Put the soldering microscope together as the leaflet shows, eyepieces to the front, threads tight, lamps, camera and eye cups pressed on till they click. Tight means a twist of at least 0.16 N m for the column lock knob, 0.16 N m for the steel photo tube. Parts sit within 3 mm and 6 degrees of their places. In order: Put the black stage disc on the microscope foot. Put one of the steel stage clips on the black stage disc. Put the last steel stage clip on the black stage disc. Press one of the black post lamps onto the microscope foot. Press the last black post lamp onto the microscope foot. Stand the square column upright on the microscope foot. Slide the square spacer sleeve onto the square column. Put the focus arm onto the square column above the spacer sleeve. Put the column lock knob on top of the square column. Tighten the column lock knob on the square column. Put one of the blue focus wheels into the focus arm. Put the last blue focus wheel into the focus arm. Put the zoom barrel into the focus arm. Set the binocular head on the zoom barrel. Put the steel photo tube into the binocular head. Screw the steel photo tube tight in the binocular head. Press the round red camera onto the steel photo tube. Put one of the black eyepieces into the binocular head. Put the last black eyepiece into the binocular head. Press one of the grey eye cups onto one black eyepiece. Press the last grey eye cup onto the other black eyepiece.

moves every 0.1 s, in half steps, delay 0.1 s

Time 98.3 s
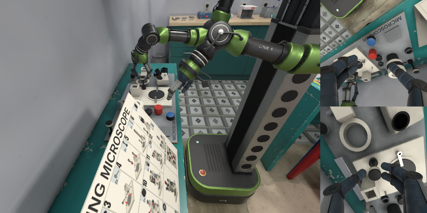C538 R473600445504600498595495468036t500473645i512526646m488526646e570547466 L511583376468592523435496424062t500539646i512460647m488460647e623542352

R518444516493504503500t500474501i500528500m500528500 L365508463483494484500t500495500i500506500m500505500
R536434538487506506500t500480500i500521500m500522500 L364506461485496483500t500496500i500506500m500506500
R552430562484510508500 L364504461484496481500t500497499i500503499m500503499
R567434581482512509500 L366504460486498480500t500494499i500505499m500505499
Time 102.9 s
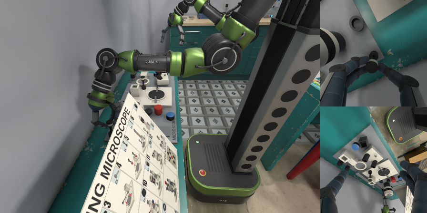C538 R516565490481594471583500445110t500436646i512563647m488563647e613548464 L447604358500600500438500422015t500515644i512483646m488483646e544541366

L507436528498502501500
L515430559498506501500
L525438590498508501500
L535452614500510500500
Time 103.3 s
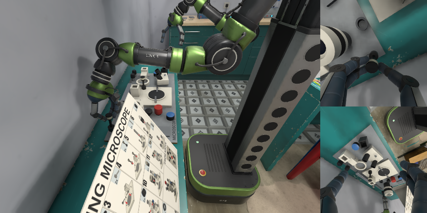C538 R516565490481594471583500445110t500436646i512563647m488563647e613548464 L448596361499600500437499422016t500516644i512483646m488483646e546542367

L544466625500512500500t500485493i500515494m500514495
L552482628502512499500t500482492i500517493m500515494
L560492626502512499500t500480491i500519492m500517493
L564496620501512497500t500483493i500517494m500515495
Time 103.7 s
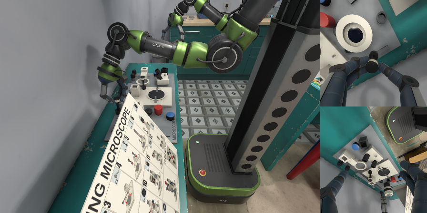C538 R516565490481594471583500445110t500436646i512563647m488563647e613548464 L454590380499600499432499426015t500516644i512483646m488483646e550543372

L567498612501510497500t500482492i500518493m500516494
L563502599502510499500t500487495i500513495m500512496
L556508584502508499500
L546516569502508499500t500486495i500514495
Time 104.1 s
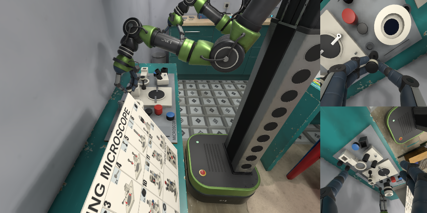C538 R516565490481594471583500445110t500436646i512563647m488563647e613548464 L464589398499600500428499431015t500516644i512483646m488483646e555545376

L537516553t500487495i500513495
L526516536502504499500
L518512524
L510508513500502500500
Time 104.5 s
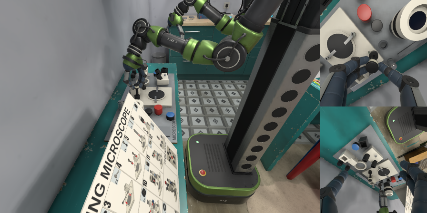C538 R516565490481594471583500445110t500436646i512563647m488563647e613548464 L470592408500600500426500433016t500516644i512483646m488483646e558545378

hold
L504500500
hold
hold
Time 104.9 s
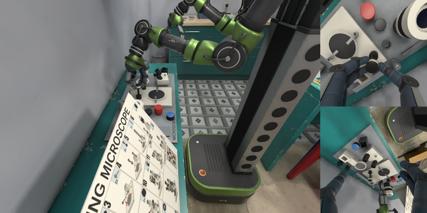C538 R516565490481594471583500445110t500436646i512563647m488563647e613548464 L471593410500600500425500434016t500516644i512483646m488483646e559546378

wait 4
L501498497
hold
hold
L502504499503500496500
L502510499505500496500
L502514499506500493500
L502516499506500495500
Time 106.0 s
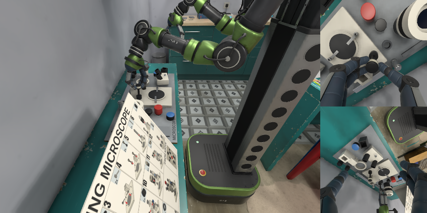C538 R516565490481594471583500445110t500436646i512563647m488563647e613548464 L471594409501600501425501434016t500516644i512483646m488483646e559545378

L502516499
L502518499
L502518499
L502516499500502500500
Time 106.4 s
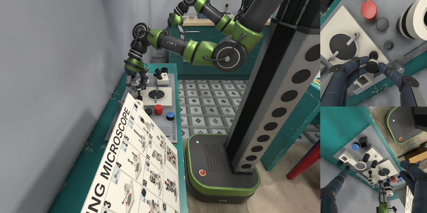C538 R516565490481594471583500445110t500436646i512563647m488563647e613548464 L471596410504600503425505434016t500516644i512483646m488483646e558545378

L502516499
L503516501
L503514501500500500500
L502510499
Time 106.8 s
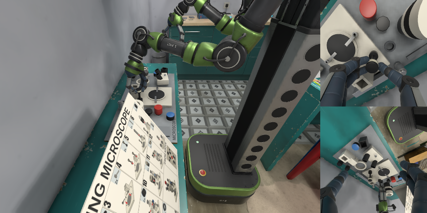C538 R516565490481594471583500445110t500436646i512563647m488563647e613548464 L471599410504600503425505434016t500516644i512483646m488483646e558545378

L502506499
Lt500485494i500515494m500513495
Lt500483493i500517493m500515494
Lt500481491i500519492m500517493
